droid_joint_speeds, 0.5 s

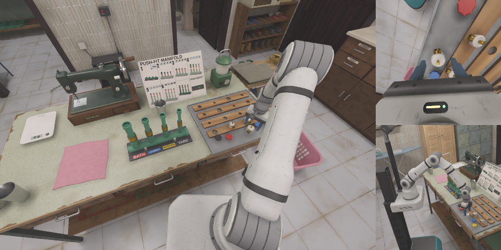R joints 22 49 98 0 34 16, 579 -208 73, -1 0 -100, 62 79 0, 64. Torso joints 580. Camera -1 151 805, 62 1 -78, 1 -100 0

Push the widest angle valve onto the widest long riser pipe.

[0.00, 0.10, -0.03, 0.00, -0.08, 0.00, 0.42, 0.000]
